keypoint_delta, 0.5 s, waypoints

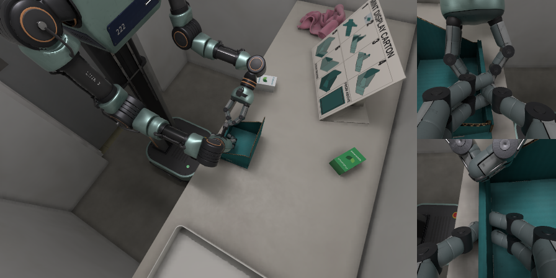R -6 770 387, 20 78 60, 92 6 -39, 5, tips 0 -12 144, 12 9 144, -12 11 145. L 15 725 432, -47 52 -72, -84 0 55, 0, tips 0 2 143, 12 -1 145, -12 -1 145. Base. Camera 796, -9 89 45, 100 10 0

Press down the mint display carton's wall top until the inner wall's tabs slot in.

R498502500504500498496500502t500516492i500487494m500487494 L500512498t500485491i500513493m500513493 B500500500
